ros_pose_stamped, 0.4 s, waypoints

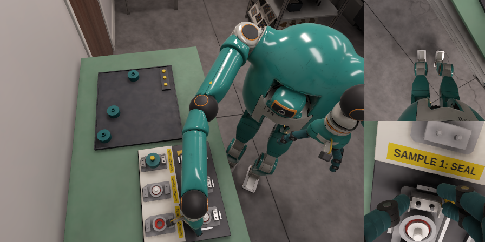R 636 -129 50, -1 0 -100, -58 -82 1, 30, tips 0 -24 146, 12 21 146, -12 26 147. L 363 85 307, 0 0 -100, 0 -100 0, 126, tips 0 75 145, 12 -74 147, -12 -74 147. Base. Camera 779 -90 916, -47 -26 -85, -49 87 1
right_pose: {position: {x: 0.6355, y: -0.1291, z: 0.0503}, orientation: {x: 0.953, y: -0.303, z: -0.005, w: 0.002}}
right_gripper: {position: 0.0303}
right_thumb: {thumb_x: 0.0000, thumb_y: -0.0240, thumb_z: 0.1456}
right_index: {index_x: 0.0115, index_y: 0.0211, index_z: 0.1462}
right_middle: {middle_x: -0.0115, middle_y: 0.0257, middle_z: 0.1469}
left_pose: {position: {x: 0.3626, y: 0.0850, z: 0.3070}, orientation: {x: -1.000, y: 0.000, z: -0.001, w: 0.001}}
left_gripper: {position: 0.1261}
left_thumb: {thumb_x: 0.0000, thumb_y: 0.0751, thumb_z: 0.1454}
left_index: {index_x: 0.0115, index_y: -0.0740, index_z: 0.1466}
left_middle: {middle_x: -0.0115, middle_y: -0.0740, middle_z: 0.1466}
base: {forward: 0.0000, left: 0.0000, turn_left: 0.000}

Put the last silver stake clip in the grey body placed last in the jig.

right_pose: {position: {x: 0.6316, y: -0.1346, z: 0.0671}, orientation: {x: 0.954, y: -0.300, z: -0.002, w: 0.005}}
right_gripper: {position: 0.0446}
right_thumb: {thumb_x: 0.0000, thumb_y: -0.0338, thumb_z: 0.1457}
right_index: {index_x: 0.0115, index_y: 0.0316, index_z: 0.1462}
right_middle: {middle_x: -0.0115, middle_y: 0.0350, middle_z: 0.1469}
left_pose: {position: {x: 0.3622, y: 0.0848, z: 0.3072}, orientation: {x: -1.000, y: 0.000, z: -0.001, w: 0.001}}
